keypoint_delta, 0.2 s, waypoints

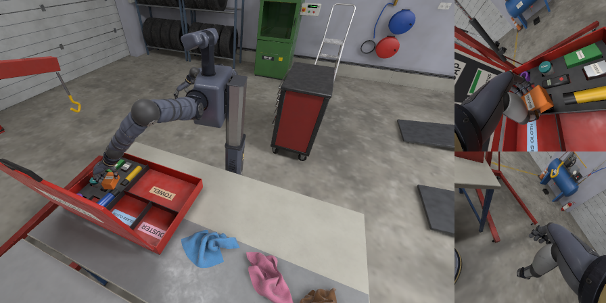R -331 800 1480, 0 100 0, -99 0 -15, 79, tips 15 -1 124, 21 94 126, 4 94 125, -13 95 122, -27 93 108. L -591 824 712, 0 100 0, 100 0 -5, 45, tips 15 -16 124, 21 -75 125, 4 -76 125, -13 -76 122, -28 -72 109. Base. Camera 982, 1 67 74, 100 -1 0

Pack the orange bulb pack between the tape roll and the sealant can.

R500500500504499500496500499t500500500i500500500m500500500r500500500l500502499 L501500499485500501514500500t501482497i499511498m500505499r500503499l500500500 B500500485
